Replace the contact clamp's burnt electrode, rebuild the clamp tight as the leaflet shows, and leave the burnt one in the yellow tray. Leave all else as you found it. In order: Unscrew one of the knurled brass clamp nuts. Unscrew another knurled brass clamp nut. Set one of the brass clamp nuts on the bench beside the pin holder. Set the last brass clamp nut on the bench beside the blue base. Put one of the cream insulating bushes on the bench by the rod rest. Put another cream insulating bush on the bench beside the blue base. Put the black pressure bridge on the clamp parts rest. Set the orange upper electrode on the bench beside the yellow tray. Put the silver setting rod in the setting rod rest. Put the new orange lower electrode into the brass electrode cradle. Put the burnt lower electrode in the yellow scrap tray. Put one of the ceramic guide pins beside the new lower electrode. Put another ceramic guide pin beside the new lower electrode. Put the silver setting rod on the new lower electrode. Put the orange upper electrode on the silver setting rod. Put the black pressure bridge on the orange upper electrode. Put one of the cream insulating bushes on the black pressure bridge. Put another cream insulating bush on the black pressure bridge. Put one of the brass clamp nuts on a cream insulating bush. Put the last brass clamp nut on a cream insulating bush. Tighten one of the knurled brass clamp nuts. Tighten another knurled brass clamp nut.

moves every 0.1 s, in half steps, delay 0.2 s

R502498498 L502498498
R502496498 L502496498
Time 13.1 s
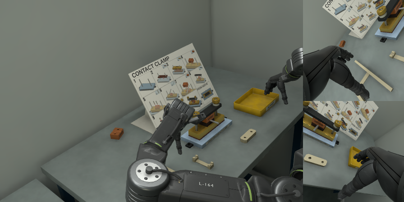C529 R599664538500600500455500590081t513490603i518589604m503590605r489590602l476588586e685620500 L497671486500600500545500411081t513510603i518411604m503410605r489410602l476412586e483630393

R502490498e498490500 L502490498e500490502
R502480498e498480502 L502478498e500480502
R500466498e498468502 L502466498e500466502
R500456498e498458502 L502456498e500458502
R502446498e498450500 L502446500e501450504
R502438498e498446500 L500438500e501446504
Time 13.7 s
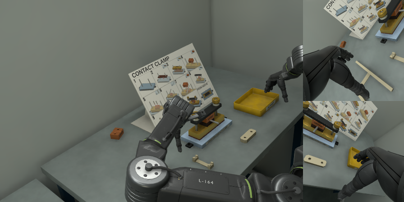C529 R599660538500600500455500589081t513490603i518589604m503590605r489590602l476588586e684615500 L497667486500600500545500411081t513510603i518411604m503410605r489410602l476412586e483625393

R502436498e498444500 L500436498e501444504
R502438498e498444500 L502438498e500444502
R502444498e498446500 L502442498e500446502
R502448500e498448500 L502448498e500448502
R502450500e498450502 L500450498e500450502
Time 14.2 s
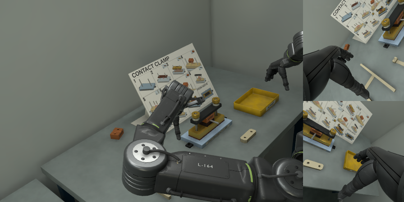C529 R599647538500600500455500589081t513490603i518589604m503590605r489590602l476588586e684603500 L497654486500600500545500411081t513510603i518411604m503410605r489410602l476412586e483613393

R502446500e498448502 L502448498e500448502
R502444498e498446502 L502444498e500446502
R502444498e498444500 L502442498e501444504
R502446498e498446500 L502446498e501446504
R500446498e496448501 L502446498e501448504
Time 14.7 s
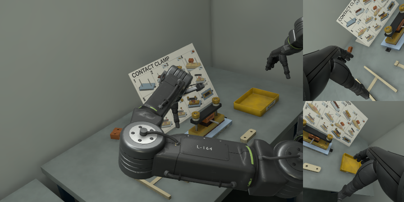C529 R599635538500600500455500589081t513490603i518589604m503590605r489590602l476588586e685591500 L497642486500600500545500411081t513510603i518411604m503410605r489410602l476412586e483601393

R500448498e496452503 L502448500e501450504
R502452498e498452502 L500450500e501450504
R502450498e498450502 L500450498e500450502
R502446498e498448500 L502446498e500448502
R502448498e498450500 L502448498e500450502
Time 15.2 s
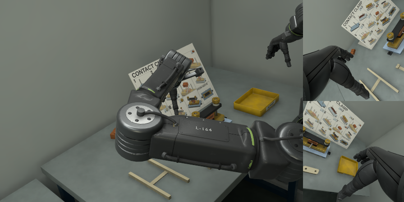C529 R599624538500600500455500589081t513490603i518589604m503590605r489590602l476588586e684580500 L497631486500600500545500411081t513510603i518411604m503410605r489410602l476412586e483590393

R502450498e498452500 L502450498e501452504
R502454498e498454502 L502454498e500454502
R502450498e498452502 L502450498e500452502
R502450498e498450502 L502450498e500450502
R502448498e498448502 L502448498e500448502
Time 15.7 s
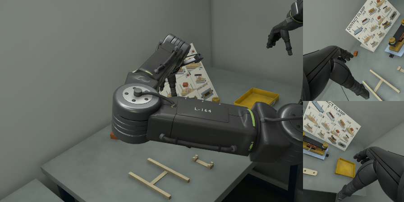C529 R599613538500600500455500589081t513490603i518589604m503590605r489590602l476588586e684570500 L497620486500600500545500411081t513510603i518411604m503410605r489410602l476412586e483579393

R502452498e498448502 L502452498e500448502
R502458498e498452502 L502458498e500450502
R502470498e498464502 L502470498e500462502
R502482498e498478502 L502482498
hold
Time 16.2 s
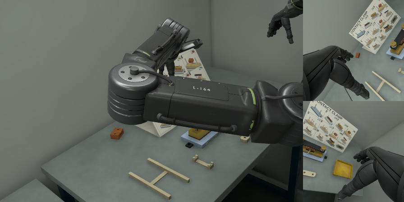C529 R599603538500600500455500590081t513490603i518589604m503590605r489590602l476588586e685559500 L497610486500600500545500411081t513510603i518411604m503410605r489410602l476412586e483569393

hold
hold
hold
L502496498 B502498502
B509492508
B518485515
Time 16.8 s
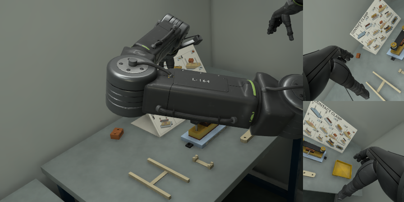C529 R599602538500600500455500589081t513490603i518589604m503590605r489590602l476588586e685558500 L497609486500600500545500411081t513510603i518411604m503410605r489410602l476412586e483567393

B526478523
B534472529
B540467534
B545463538
B549460542
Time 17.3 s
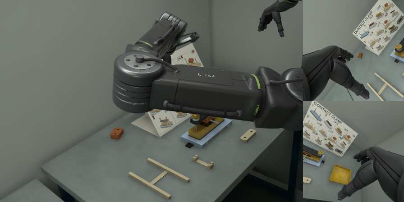C529 R592602553500600500448500586081t513490603i518589604m503590605r489590602l476588586e679558526 L494609493500600500552500414081t513510603i518411604m503410605r489410602l476412586e488567401

B551459544
B550459543
B548461541
B545463539
B541467535
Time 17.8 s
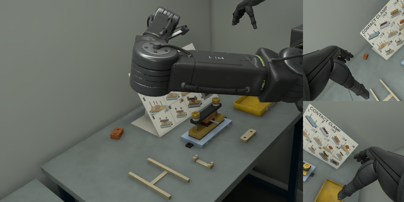C529 R571602585500600500434501575081t513490603i518589604m503590605r489590602l476588586e663558569 L486609509500600500566500425081t513510603i518411604m503410605r489410602l476412586e495567415

B534472529
B526478522
B518485516
B509492508
hold
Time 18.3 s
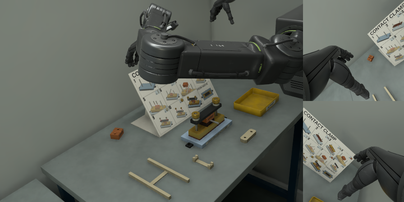C529 R557602601500600499427501569081t513490603i518589604m503590605r489590602l476588586e650558595 L479609517500600500573500432081t513510603i518411604m503410605r489410602l476412586e498567424

hold
hold
hold
hold
hold
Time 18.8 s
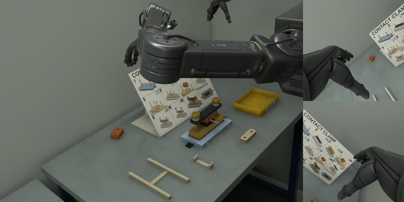C529 R557601601500600500427500568081t513490603i518589604m503590605r489590602l476588586e649558596 L479609516500600500573500432081t513510603i518411604m503410605r489410602l476412586e498567425

hold
hold
hold
hold
hold
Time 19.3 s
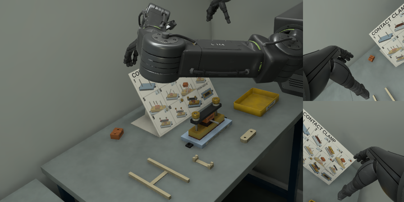C529 R556602601500600500427500568081t513490603i518589604m503590605r489590602l476588586e649558596 L479609517500600500573500432081t513510603i518411604m503410605r489410602l476412586e498567425

hold
Lm500501500
Li498500500m500516499r500509501l500502501
Li497500500m500537488r500536496l502520506
Li496500500m501548468r502554473l505545497
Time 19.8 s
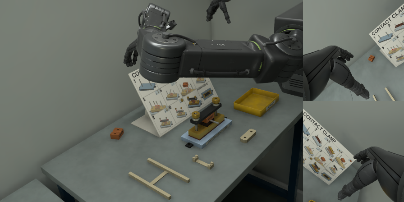C529 R556602602500600500427500568081t513490603i518589604m503590605r489590602l476588586e649558596 L479609517500600500573500432081t513510603i518411604m503411605r489410602l476412586e498567425

Li497500500m502537463r502545457l506552474
Lm502517472r502522461l504534460
Li499500500r501504479l502512467
Lm500501494l500501487
Lm500500496l501500498
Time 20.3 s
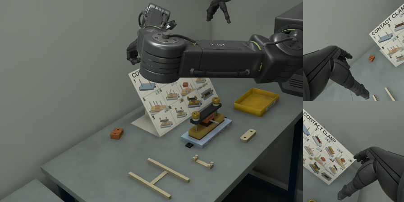C529 R556602601500600500427500568081t513490603i518589604m503590605r489590602l476588586e649558596 L479609517500600500573500432061t513510603i513411604m505463567r491467561l482468559e498567425

Rm500499500 Lr500499497l500499498
Ri498500500m500484499r500491501l500498501
Ri496500500m500463488r500464495l502480506 Lr500500498
Ri496500500m501452468r502446473l505455497 Lr500500499
Ri497500500m502463463r502455456l506448474
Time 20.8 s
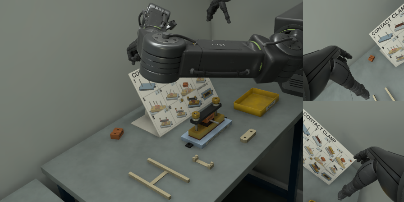C529 R556602601500600500427500568081t513490603i517589604m503581605r489585603l476586587e649558596 L479609517500600500573500432061t513511603i513411604m505463563r492466556l482467550e498567425

Rm502483472l504466460
Rr501496480l502488467
Rm500499494l500499487
Rm500500496r500501495l500501495 Li500501500
R501514490504494497500t500506501i500495501 L512512502497506505500t500494501i500506501
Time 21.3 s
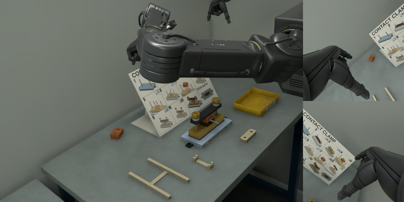C529 R556602601500600500427500568061t513489603i513589604m505537566r492533559l482532553e649558596 L479609517500600500573500432061t513511603i513411604m505463563r492466556l482467550e498567425

R499536478509484493500t500509500i499490498 L530534510491518509500t500491500i500510498
R497568462516472488500t500512495i500488494 L549564521484532516500t500489496i500515490
R493592449524460482500t500512489i500489490 L567588529479542523500t500488489i500507494
R494610440529454480500t501518495i501488500m500500499r500500499e453518509 L577604533478550529500t500495494i500503494
R493616434532450481500t500499499i500500498m500500499r500500501e442518506 L584610535478554531500t500496493i500501496
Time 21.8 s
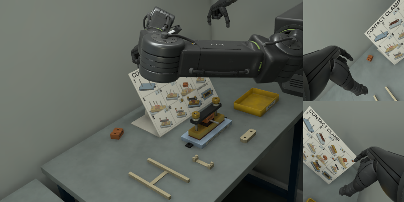C529 R556609597505600507420500560043t513501602i513576601m505537563r492534555l482533550e646560597 L484616519493600494565500424043t513500602i513426599m505463563r492466556l482467550e497569429

R494618432534450483500t500500496i500500496m499500500r500500501 L585610532482554533500t500497500i500505498e485524577
R494618432535448487500t500508497i501491496m500500499r500500499 L587610532485554534500t500488499i501512497m500500498r500500498l500500498e486530585
R496620432535448489500t502526493i503475494m500500497r500500497l500500498 L587610530487554536500t500497500i500502500m500500499r500500499l500501500e489540590
R496620432535448493500t499499498i499501499m500500501r500500499l501500500 L585612530491554538500t500492499i500507499m500500498r500500498l500500499e496554598
R497620434536448495500t500503497i500496496m500499500l501500499 L585612530493554539500t500505497i499494499m500500501r500500501l500500501e500564597
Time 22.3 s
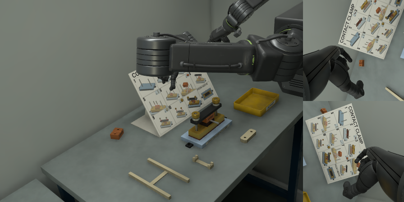C529 R554635585511593535403501526027t513512596i514567596m505537562r492534555l482533550e632566598 L501640526464593487530499405028t513489596i513434594m505463562r492466555l482467549e494574446

R497620434536448499500t500494497i499506497m500500502r500500502l500500501 L583610529497554539500t500501500i500501499m500500501l501500500
R495612438535456501500t500496497i499504497 L574596526501556534500t500496500i501504498m500500498r500499498l501500498
R492598445533466503500t500490500i499511501 L558576522504562528500t500503499i500496500m500500501r500500501l501500500e507576521
R486576456529480506500t499490501 L539552517507564521500m500500501l500500501e500568472
R481554468523494507500 L520534511508566515500r500500502e497558438
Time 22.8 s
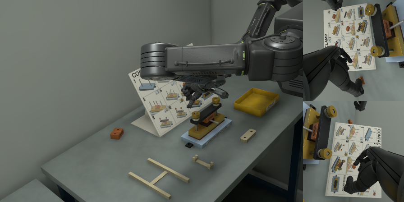C529 R552660572496580560401502490022t513515591i513564592m505537562r492534555l482533550e614583596 L517663534438578505489498401025t513487595i514436593m505463561r492466554l482467549e495590463

R475540469517504506500e415526454 L507522509508566511500e497534434
R476532475515510504500e355452405 L504518512507566509500e494510444
R482516490513510504500e363426400 L502516514509568509500e496500458
R488502504e415444429 L500516514509568509500
R497496507506504501500 L499510508507550505500
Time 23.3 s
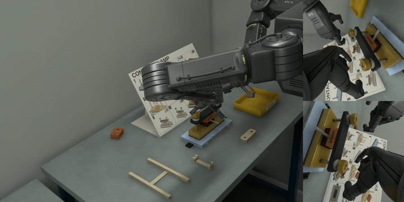C529 R547672565492569571401501488034t513507592i513571593m505537562r492534556l482533550e592584583 L522670539441570540444499417034t513492593i513428594m505463562r492466556l482467550e494597453

hold
R507498503 L501498504502510500500
hold
hold
L500500498500500500500
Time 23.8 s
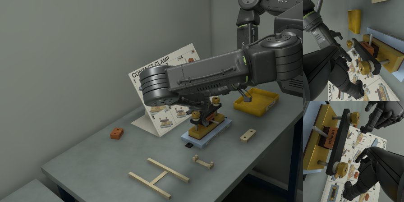C529 R546671566493567574401500490034t513507592i513571593m505537562r492534556l482533550e588581579 L522671541453567557423500436034t513492593i513428594m505463562r492466556l482467550e494597449

L502500498
hold
R506498499 L506498499
hold
R504498499
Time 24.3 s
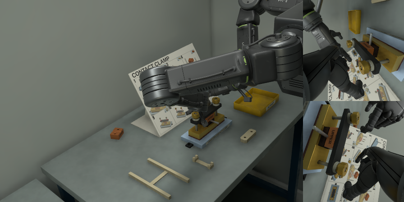C529 R546671566493567574401500490034t513507592i513571593m505537562r492534556l482533550e588581579 L522671541453567557423500436034t513492593i513428594m505463562r492466556l482467550e494597449

hold
L502498498
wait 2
R502514502t500506498i500495498 L500514502t500495498i500505498
R501528504t501512498i501489498e508534511 L499528504t501489498i501511498
R501536504t501512498i501489498e514546512 L499536504t501488498i501511498
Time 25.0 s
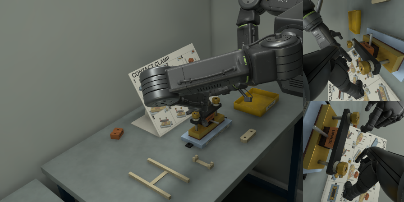C529 R546672566493567574401500490033t513508592i513571593m505537562r492534556l482533550e588581579 L522672540453567557423500436033t513492593i513429593m505463562r492466556l482467550e494598449

R501534504t501510499i501490499e514544512 L499532504t501490499i501510499
R502522502t501508500 L500522502t501492500
Rt501500501i501495501 Lt500499500i500501500
Rt501504498i502491496m500500499r500500499 Lt501495498i502510496m500500499r500500499l500500499
Rt502515494i504481490m500500497r500500497l501500498 L502502500t502484493i504519490m500500497r500500497l500500498
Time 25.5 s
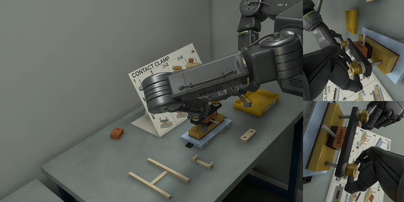C529 R546678567493567574400500490016t513519591i514559592m505537562r492534556l482533550e589588581 L521678541453567557423500436016t513481591i514440592m505463562r492466556l482467550e495603449

R502502502498500500500t503525488i505475483 Lt504476488i506525484l501500498
R504500499i504477485m500500497 Lm500500497l501500498
Rt503528486i503473483m500500497r500500498l500500498 Lt504473486i504527483m500500497r500500498l501500498
Rr500500498 Lr500500498
Rm500500497r500500498l500500498 Lm500500497r500500498l500500498
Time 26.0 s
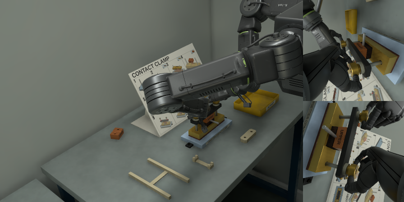C529 R546678567493567574400500490016t512519591i515558591m505537558r492534553l482533547e590589581 L521678541453567557423501436015t512480590i514442591m505463559r492466552l483467548e495603450

R502500502500496500500t505527485r500500498l501501498 L502500500498496502500r500500498l500500498
R502500502500482500500e523506519 L502500500500482502500
R502500502500462502500i505472482m500500498r500500498l500501498e548506540 L502500502500462500500m500500498r500500498l500500498
R502500502500442502500e577508558 L503500504500442500500
R502500502500426502500e600506567 L503500504498426500500
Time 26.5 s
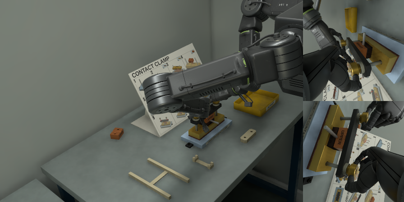C529 R546678567486567573402500481015t513520591i514559592m505537555r492534550l482534545e593589584 L521678541448567553429501430014t512479591i515441591m505463555r492466550l482467545e496604451

R500500502500410502500t503525487i506472480m500501498r500501499l500501499e623506569 L503500504498410502500t506473484i505527484m500499498r499499499l500499499
R500500500500400502500t502524488i507473480e645514566 L501498504500400502500i504526486
R502500500500408500500t500522490i506474482r500501499e630520548 L500498502500410502500e548588556
R504500499502440500500i506475483r500501499 L500498500500440500500
Rt499521490i505477484 Lt507472482r500499499l500499499
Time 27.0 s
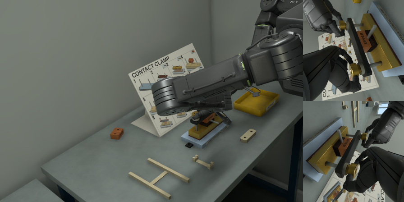C529 R545678567446567551431499427015t517520591i514558593m505538552r492534548l482535543e618591597 L521678541427567513483500401016t512481592i516443590m505462553r491465548l482466543e501616463

Ri505477485 Lt506473483i504525486
Rt498520491r499501499 Lt506474484
Rt498519491i505478486
Rt498516494i504482489 Lt505479489i504521489
Rt499506498i501492497r501500500 L498502498t502491497i501509497e503510493
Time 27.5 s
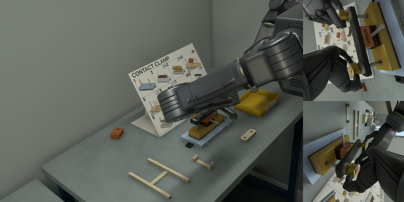C529 R545678566440567545440500420015t517520591i514558593m505538552r491536547l482535543e623592599 L521678540426567503495500400015t513480592i515442592m505462553r491464547l482465543e504620464

R502502498500498500500t500499500i499500500e510510501 L498502498500498500500t500501500i501500500e507518489
Ri499501500e510510503 Li501499500e507516489
R500500498500504500500t500498500i500502500 L498500498500504502500t499502500i500498500
R495496497498542502500t500497500i500502499e495532495 L498500498500542502500t500502500i500498500
R493498495498584502500t499494500i499505499m500500501r500499501l500500501e492580483 L497500496500584500500t499505499i499495500m500500501r500500501l500500501
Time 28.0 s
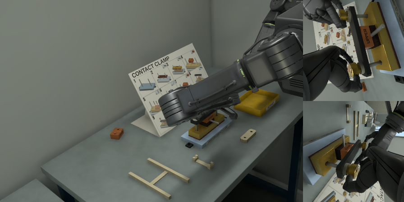C529 R545678566440567544440500420018t517518591i514560594m505538552r492536547l482535543e624593599 L521678540426567503495500400018t513482592i515440592m505462553r491464547l482465543e505622463

R499500496500590498500t497492500i499507499m500499505r500498503l500498502e489588479 L499498494500590500500t500507499i499494500m500501504r500500503l500501503
R506502497501572496500t497493499i500505499m500498506r499499505l501497503 L501498492500570498500t500506498m500500505r500501503l501502503
R508500497502550498500t497497499i500502499m500499506l500499503 L501498494500550498500t501502499m500500505r500501505l500501503
R506500497502540500500t499502499m500500505r500500502l500500502 L502498498500540498500m500500505r500501504
R504500499502538500500t500503500r500500502l500500501 L502498500500538500500t500498500m500501504r500501504l500500501
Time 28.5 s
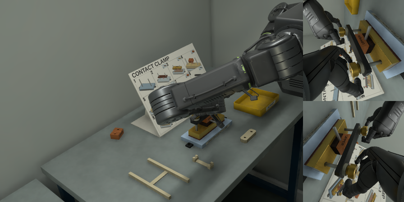C529 R545678567470567567409499459029t514510591i513566592m505536558r492534551l482533546e621607595 L521678541437567539447499415028t513489591i514434592m505463557r492465551l482467546e498612451

R500498500502536500500m500500503l500500501 L502500498500536500500m500501503l500500501
R494498487500534502500r500500502l500500501e500566472 L500500498500536500500m500500502r500500502
R497498494500532500500t500501500m500500501r500500502l500500501e547612459 L499500496500532498500l500500501
R504500501500522500500l500500501e555600464 L500498498500522500500l501500501
R510500511502512500500r500500502l500500501 Ll501500501
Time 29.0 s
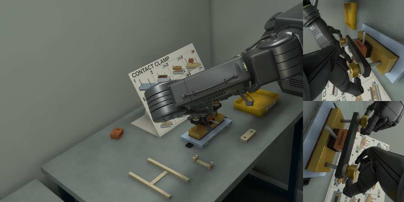C529 R545678565488568573401499485026t514513591i513566592m505536562r492534554l482533548e620619590 L521678541449567555426500432026t513487591i514434592m505463562r492466555l481467547e496607447

Rl500500501 L504498499500504500500l500500501
Rl501499502 Ll500500501
Ll500500501
R502500498
Ll500500501
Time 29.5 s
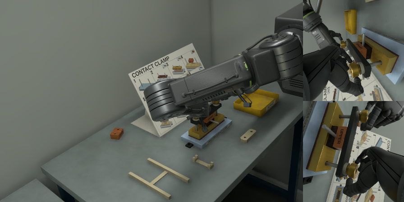C529 R546678567493567574400500490025t514513591i513566592m505536562r492534556l482533550e625626587 L522678541453567557423500436026t513487591i514434592m505463562r492466555l482467549e496606446

hold
R504500497
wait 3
Rt500503500i500496500 L500498500t501497500i500504500
R500498498t501509500i501490500 L500498500500498500500t502491500i501510500
Rt501511500i502488500 L500500500t502489500i501512500
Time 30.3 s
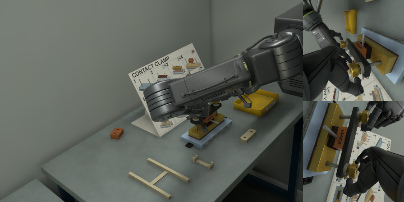C529 R546678567492567574401500490025t514513591i513566592m505536562r492534556l482532550e625626587 L522678541452567557423500436026t513487591i514434592m505463562r492466555l482467550e496606446

Ri501495500 L500500500500500500500t501491500i501505500
Rt500502499i501496498r500500499 Lt500496499i501505498
R500500500t500510495i502485492m500500498r500500498l500500498 Lt500490496i503515492m500500498r500500498l501500499
Rt502521490i505477485m500500497r500500497 Lt502480490i505524484m500500497l501500498
Rt503525488i506475483l501500498 Lt502477488i505526482r500500497
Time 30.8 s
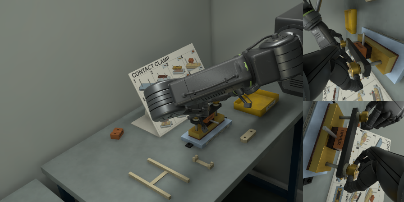C529 R546678567492567574401500490016t514519591i514559592m505536562r492534556l482532550e625626587 L521678541452567557423500436016t514480591i514441592m505463562r492466555l482467550e496606446

Rt503527486i506473482m500500497r500500498l501500498 Lt503475487i506528481m500500497l501500498
R502500500500498500500t502524489i505476486m500500497r500500498 L500498498500496500500t503474486m500500497r500500498l500500498
R502500500500482500500t502520491i504479489r500500498l500500498 L502498500500482500500r500500498
R502500500500462500500t501515494i503483492m500500497r500500498l500500498 L502498502500462500500m500500497r500500498l500500498
R504500501500440500500t501517493i504481490r500500498 L502498502502442500500e512532529
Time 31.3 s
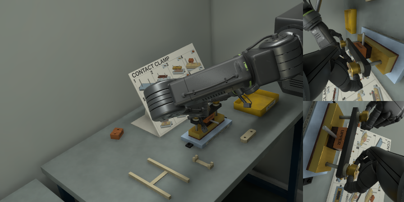C529 R546678567492567574401500489015t514519591i514557592m505537558r492534552l483533547e625626587 L521678541452567556424500435015t514479591i514441592m505463557r492466552l482467547e496607447

R502500502500424500500t500519492i504479488m500500498r500500498l500500498 L503498504502426500500m500500498r500500498l500499498
R502500502500400500500t500520491i505478486m500500498r500500498 L501498506502402500500i506528482m500500498r500500498
R502500502500388500500t500522490i505477485r500500498l500501499 L501498506500388500500e547580590
R505502503500412500500t501524488i505477484m500501498r499501498l500501499 L501498504500414500500
Rt501523488i505478485 L500500502500452500500m500499499r500499499l500499499
